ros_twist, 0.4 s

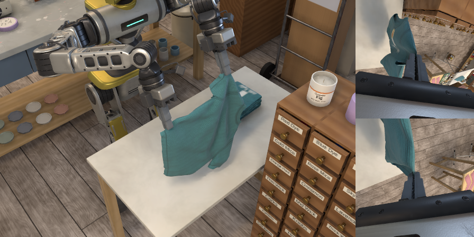R 590 -210 359, 42 1 -91, 91 3 42, 2. L 583 12 435, 46 2 -89, 89 3 46, 3. Base. Camera 1237 -656 1139, -58 43 -70, 62 79 -2

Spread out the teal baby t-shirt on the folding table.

right_twist: {linear: {x: 0.025, y: -0.003, z: 0.016}, angular: {x: 0.00, y: -0.03, z: 0.00}}
right_gripper: {position: 0.000}
left_twist: {linear: {x: 0.025, y: 0.001, z: 0.015}, angular: {x: 0.00, y: -0.04, z: 0.00}}
left_gripper: {position: 0.000}
cmd_vel: {linear: {x: 0.000, y: 0.000}, angular: {z: 0.000}}
